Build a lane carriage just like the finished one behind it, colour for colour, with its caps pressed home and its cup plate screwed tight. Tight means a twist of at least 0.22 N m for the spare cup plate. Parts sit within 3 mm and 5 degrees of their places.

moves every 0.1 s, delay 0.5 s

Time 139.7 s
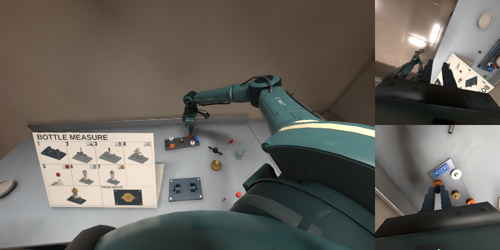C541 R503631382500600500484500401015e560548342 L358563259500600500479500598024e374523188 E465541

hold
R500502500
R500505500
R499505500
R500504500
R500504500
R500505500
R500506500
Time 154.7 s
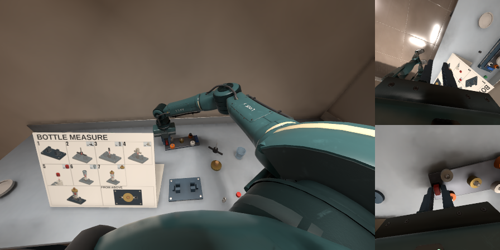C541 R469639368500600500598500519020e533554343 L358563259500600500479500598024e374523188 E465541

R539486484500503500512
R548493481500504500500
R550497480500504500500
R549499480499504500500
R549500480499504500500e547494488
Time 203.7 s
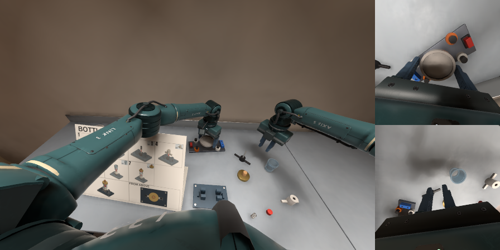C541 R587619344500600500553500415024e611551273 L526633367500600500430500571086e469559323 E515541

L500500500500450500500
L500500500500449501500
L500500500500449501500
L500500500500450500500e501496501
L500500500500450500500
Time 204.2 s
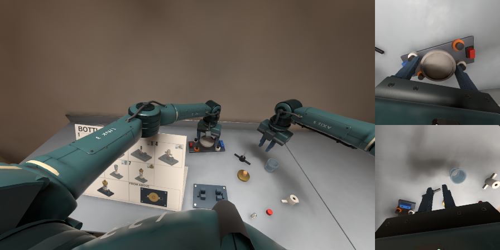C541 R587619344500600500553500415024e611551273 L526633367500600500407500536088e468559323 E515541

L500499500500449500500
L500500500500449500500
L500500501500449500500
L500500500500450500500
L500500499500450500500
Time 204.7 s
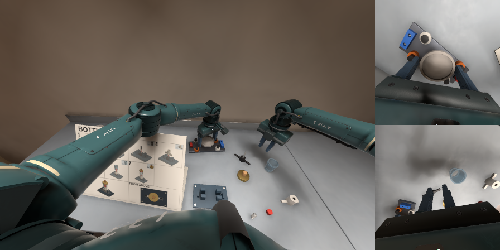C541 R587619344500600500553500415024e611551273 L526633367500600500418500443088e469559323 E515541

L500499500500449501500
L500499501500449501500
L500500500500450500500
L500500500500450500500
L500500500500449500500
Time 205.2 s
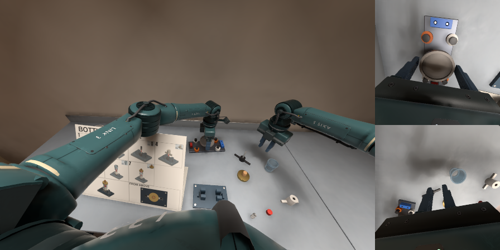C541 R587619344500600500553500415024e611551273 L526633367500600500501500400088e468559323 E515541

L500500500500449500500
L500500500500450501500
L500500500499450501500
L500500500500449500500
L500500500500449500500
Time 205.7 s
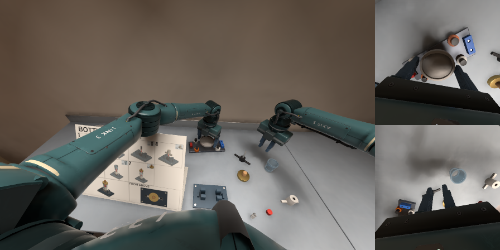C541 R587619344500600500553500415024e611551273 L526633367500600500583500445088e469559323 E515541

L500500500500450500500
L500500499500450501500
L500500500500449501500
L500499500500449500500
L500500500500453500500
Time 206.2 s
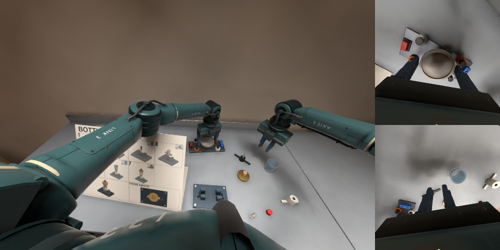C541 R587619344500600500553500415024e611551273 L526633367500600500596500529088e469559323 E515541

L500500500500471500500
hold
L500500500500499500500
L500500500500500500480
L500500500
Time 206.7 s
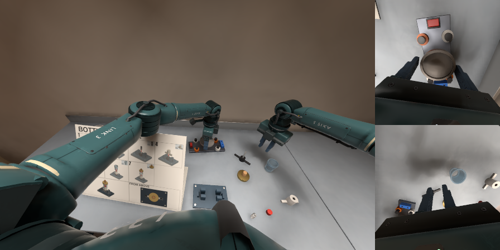C541 R587619344500600500553500415024e611551273 L526633367500600500521500598088e468558323 E515541

hold
hold
L500500500499504500500
L500500500499523500500
L500500500500544500500
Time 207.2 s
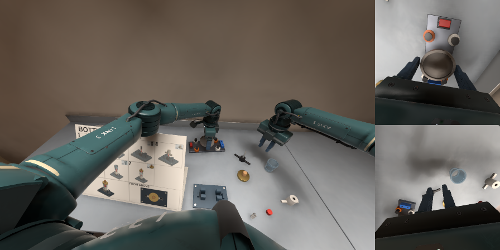C541 R587619344500600500553500415024e611551273 L526633367500600500504500600079e468558323 E515541

L500500500500553500500
L500500500500554500500
L500500500500554500500
L500500500500554500500
L500500500500554499500
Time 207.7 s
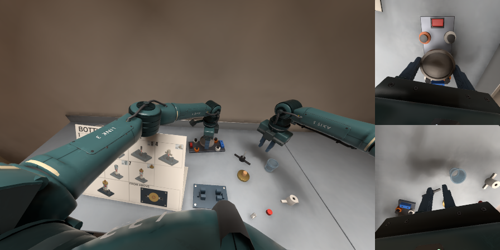C541 R587619344500600500553500415024e611551273 L526633367500600500528500596078e469559323 E515541

L500500500500554499500
L501500501499554499500
L501500501499554499500
L501500500500554499500
L501500500500555499500
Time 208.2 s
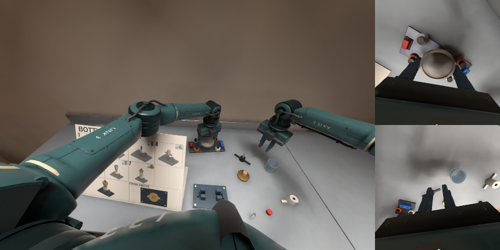C541 R587619344500600500553500415024e611551273 L526633367500600501597500524078e469559323 E515541

L501500500499555499500
L501500500499554499500
L501500500499554499500
L501500500499554499500
L502500499499554499500
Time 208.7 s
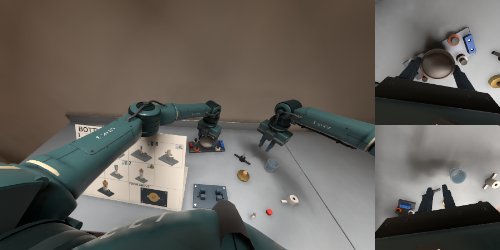C541 R587619344500600500553500415024e611551273 L526633367499600501570501428078e469559323 E515541

L502500499499554499500
L501500499499555499500
L501500499498554499500
L501500499498554499500
L501500499499555500500
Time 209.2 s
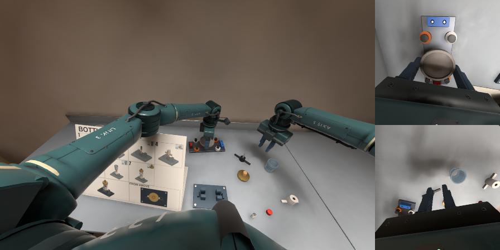C541 R587619344500600500553500415024e611551273 L526633367499600501473501404078e468559323 E515541

L501500499499554500500
L501500499499554500500
L501500499499554500500
L500500499499550500500
L500500499499531500500
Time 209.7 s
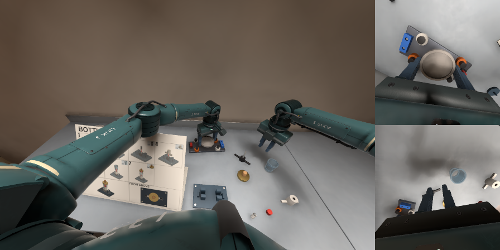C541 R587619344500600500553500415024e611551273 L526633367500600501403500475078e468559323 E515541

L500500499499511500500
hold
hold
hold
hold
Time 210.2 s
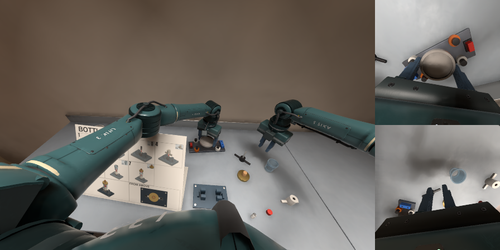C541 R587619344500600500553500415024e611551273 L526633367500600500424500566078e469559323 E515541

L500500499499500500510
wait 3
L500500500500487500500
L500500500500465500500
L499500500500451501500
L499500500500447501500
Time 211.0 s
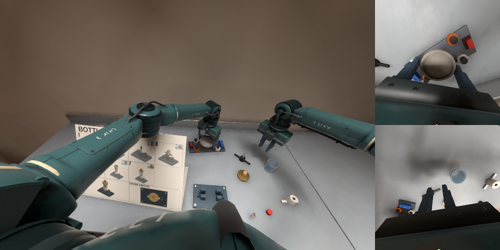C541 R587619344500600500553500415024e611551273 L526633367500600500427500569088e469559323 E515541

L500500500500446500500
L500500500500445500500
L500500500500445500500
L500500500500446501500
L500500500500446501500
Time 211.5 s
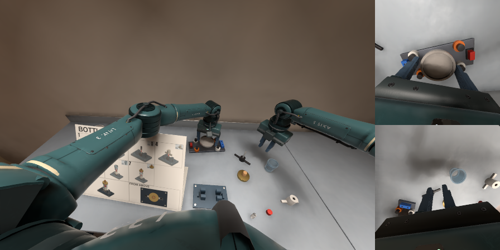C541 R587619344500600500553500415024e611551273 L526633367500600500405500530088e469560323 E515541

L500500500500446500500
L500500500500446500500
L500500500500446500500
L500500500500446501500e502496500
L500500500500446501500
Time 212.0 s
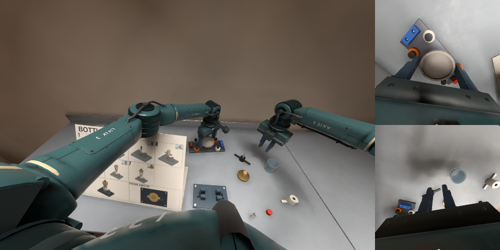C541 R587619344500600500553500415024e611551273 L526633367500600500426500432088e469560323 E515541

L501499500500446500500
L500499500500446500500
L500499501500446500500
L500500500500446501500
L500500500500446501500
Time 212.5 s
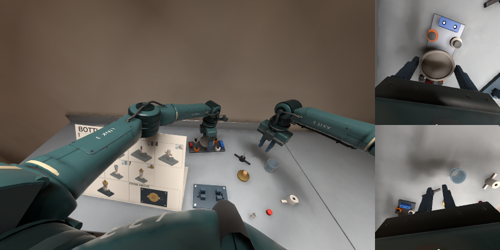C541 R587619344500600500553500415024e611551273 L526633367500600500522500402088e469559323 E515541

L500500500500446500500
L500500500500446500500
L500500500500445501500
L500500500500446501500
L500500500500446500500
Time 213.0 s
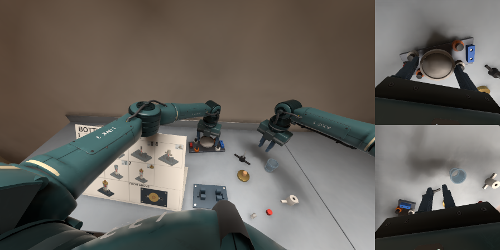C541 R587619344500600500553500415024e611551273 L526633367500600500595500469088e469559323 E515541

L500500500500446500500
L500499500500446500500
L500499500500458500500
L499500500499480500500
hold
